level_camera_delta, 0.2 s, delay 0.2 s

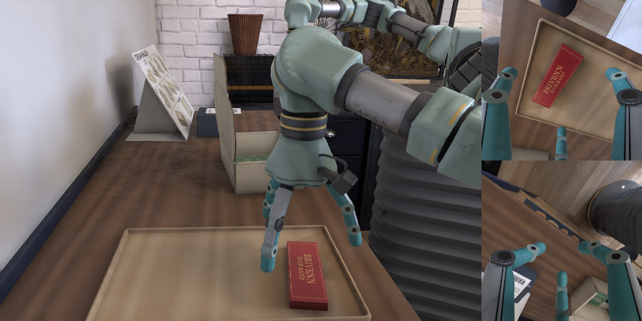R 172 215 1289, 0 100 0, 18 0 -98, 59, tips 0 -37 146, 33 19 147, -32 19 146. L 83 293 505, 1 100 0, -56 0 -83, 142, tips 0 82 146, 71 -41 147, -71 -41 147. Base. Camera 370, 0 34 94, 100 -1 0

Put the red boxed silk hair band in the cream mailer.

R500499499500500500500t500500500i500500500m500500500 L500521500500500500483t500487501i490506500m510506500 B500500500
